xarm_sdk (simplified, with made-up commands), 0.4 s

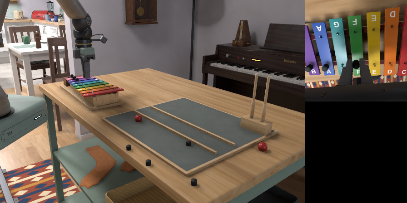R 204 377 907, 1 0 -100, 76 -65 0, 13. Base. Camera 776 -671 1186, -24 91 -32, 97 26 0
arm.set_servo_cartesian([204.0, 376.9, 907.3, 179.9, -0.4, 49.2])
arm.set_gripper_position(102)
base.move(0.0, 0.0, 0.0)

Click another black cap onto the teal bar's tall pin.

arm.set_servo_cartesian([165.1, 386.3, 897.5, 180.2, 0.0, 49.1])
arm.set_gripper_position(2)
